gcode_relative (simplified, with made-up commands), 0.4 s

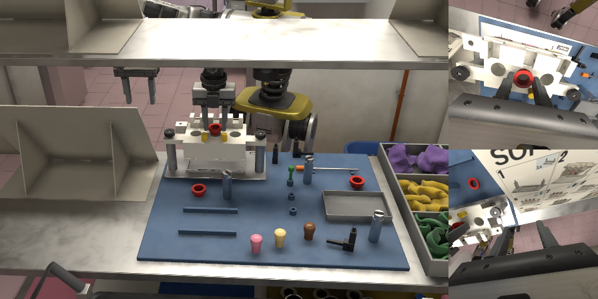R 491 -201 1111, 0 0 -100, 34 -94 0, 54. L 429 -9 1037, 0 0 -100, -34 94 0, 39. Base. Camera 1380 448 1637, -77 -35 -54, -40 91 -2

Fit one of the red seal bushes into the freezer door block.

T2 G91 G1 X-0.4 Y0.9 Z-6.0 A0.0 B0.0 C0.0 S33.0
